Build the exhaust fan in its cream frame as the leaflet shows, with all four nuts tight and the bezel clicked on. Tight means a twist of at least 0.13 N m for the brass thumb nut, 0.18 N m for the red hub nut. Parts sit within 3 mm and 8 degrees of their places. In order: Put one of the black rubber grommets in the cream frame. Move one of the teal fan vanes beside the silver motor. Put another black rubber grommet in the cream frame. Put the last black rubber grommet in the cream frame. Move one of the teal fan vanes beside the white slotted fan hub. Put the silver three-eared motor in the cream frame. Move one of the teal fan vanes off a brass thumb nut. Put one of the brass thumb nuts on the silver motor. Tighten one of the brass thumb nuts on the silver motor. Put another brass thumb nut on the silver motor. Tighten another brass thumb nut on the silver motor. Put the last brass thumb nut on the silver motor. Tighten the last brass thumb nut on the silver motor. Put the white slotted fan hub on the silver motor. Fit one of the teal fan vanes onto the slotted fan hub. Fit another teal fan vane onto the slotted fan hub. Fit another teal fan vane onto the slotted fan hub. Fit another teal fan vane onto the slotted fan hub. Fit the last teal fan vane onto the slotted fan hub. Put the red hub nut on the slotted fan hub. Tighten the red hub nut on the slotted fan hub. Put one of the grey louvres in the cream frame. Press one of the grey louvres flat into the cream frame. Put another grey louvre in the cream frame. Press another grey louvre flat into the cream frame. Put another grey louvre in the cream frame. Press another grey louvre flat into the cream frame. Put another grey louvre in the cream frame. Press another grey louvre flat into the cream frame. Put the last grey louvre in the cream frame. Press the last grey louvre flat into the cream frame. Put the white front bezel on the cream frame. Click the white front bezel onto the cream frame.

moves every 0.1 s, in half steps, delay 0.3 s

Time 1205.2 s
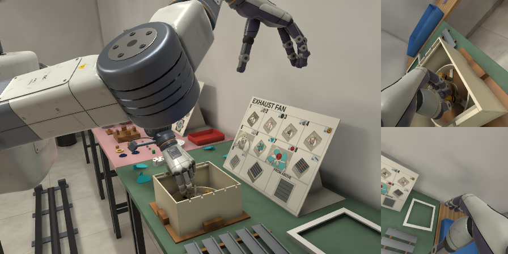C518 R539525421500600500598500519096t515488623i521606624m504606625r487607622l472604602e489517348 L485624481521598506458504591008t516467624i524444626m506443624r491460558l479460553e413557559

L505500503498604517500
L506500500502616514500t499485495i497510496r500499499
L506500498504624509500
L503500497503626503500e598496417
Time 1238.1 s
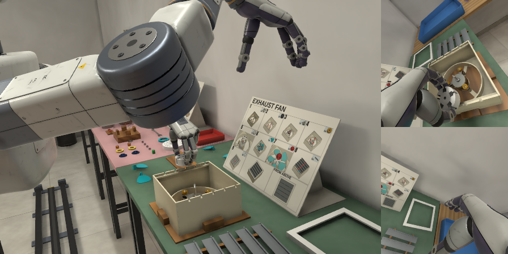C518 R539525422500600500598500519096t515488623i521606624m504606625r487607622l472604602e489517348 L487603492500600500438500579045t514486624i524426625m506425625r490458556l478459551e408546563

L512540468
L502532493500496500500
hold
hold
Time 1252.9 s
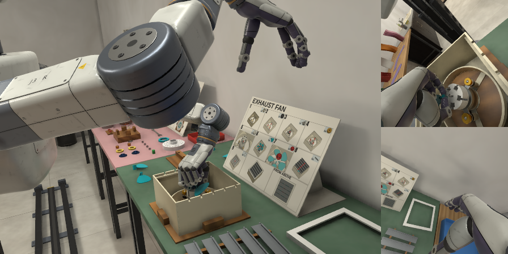C518 R539525421500600500598500519096t515488623i521606624m504606625r487607622l472604602e489517348 L495620471509599487585500553000t517465606i519445608m506455563r490457556l478458551e448562532

L500500500
hold
hold
Lt500498499i500502498
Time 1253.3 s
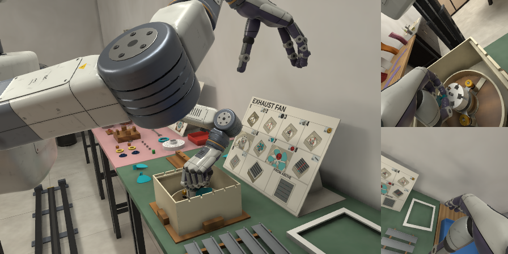C518 R539525421500600500598500519096t515488623i521606624m504606625r487607622l472604602e489517348 L495621471494600492585509553000t518466606i519446608m506455563r490457556l478458551e454561526

Lt499500500i500501500
Lt500502500i500498500
Lt500505500i500496500
Lt500507500i499491499m500501503r500501502l500501501
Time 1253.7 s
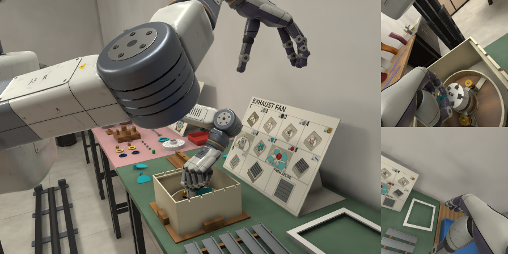C518 R539525421500600500598500519096t515488623i521606624m504606625r487607622l472604602e489517348 L495621471494600492585509553000t518466606i519445608m506455563r490457556l478458551e454561526

Lt500504500m500501506r500504504l500500503
Lt500500501i499495500m500500507r500501505l500501503
Lt500498500i500499500m500500506r500501503l501502506
Lm500500505r500499505
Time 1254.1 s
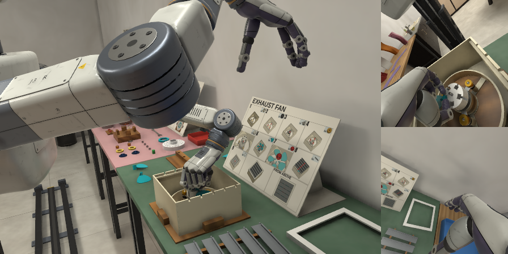C518 R539525422500600500598500519096t515488623i521606624m504606625r487607622l472604602e489517348 L495621471494600492585509553007t518470606i519441608m506456563r490457556l478458551e454561526

Lt500499500m500500504l500500503
L502494501501500498500l500500502
L505482503505500495500r500500502
L509476504510500489500m500500501
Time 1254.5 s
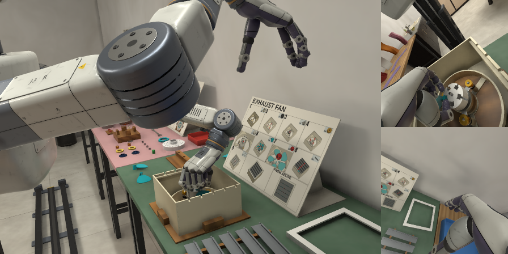C518 R539525421500600500598500519096t515488623i521606624m504606625r487607622l472604602e489517348 L495621471494600492585509553009t518470606i518436608m506456571r490459561l479461557e454561526

L514480505516500483500r500501501l501500501
L516492506518500481500r500501501
L515502509516500483500
L508512508512500489500
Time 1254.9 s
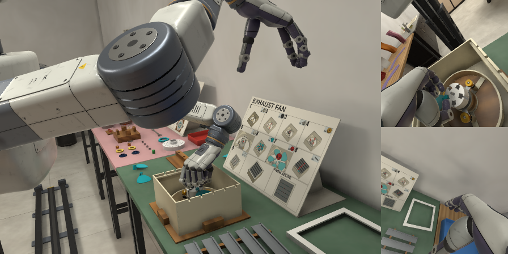C518 R539525422500600500598500519096t515488623i521606624m504606625r487607622l472604602e489517348 L496618472498600495585504553009t518470607i518436608m506456574r490459565l478461559e454560527

L503518505
L501518502
hold
hold
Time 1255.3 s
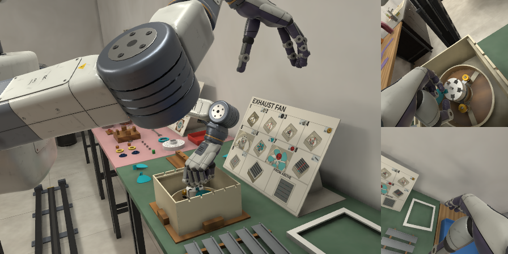C518 R539525421500600500598500519096t515488623i521606624m504606625r487607622l472604602e489517348 L499618473509599506584489553009t518470607i518436608m506456574r490460566l479461560e454557527

hold
L500474500t499503500i499497500
L495450505500498500500
L479444530499486504500t500503500
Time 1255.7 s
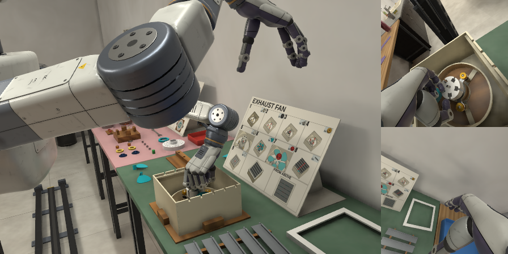C518 R539525422500600500598500519096t515488623i521606624m504606625r487607622l472604602e489517348 L499620474510599507584488552009t518470607i518436608m506456574r490460566l479461560e454558527

L457460559498472509500e452482568
L441478583495462514500e429488585
L433488592495458514500e413492589
L432494596493456514500e402494585
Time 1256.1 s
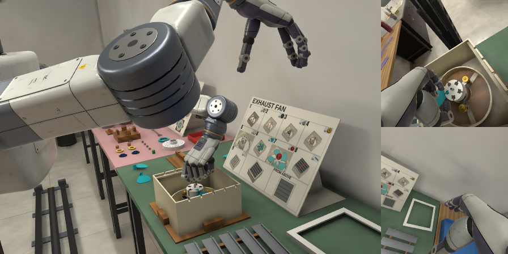C518 R539525421500600500598500519096t515488623i521606624m504606625r487607622l472604602e489517348 L498613475509599507583489555013t517472607i517433608m506456574r490460566l479461560e453555531

L431496594493454514500
L431496594491454515500
L430500595491456515500
L430504597491456513500
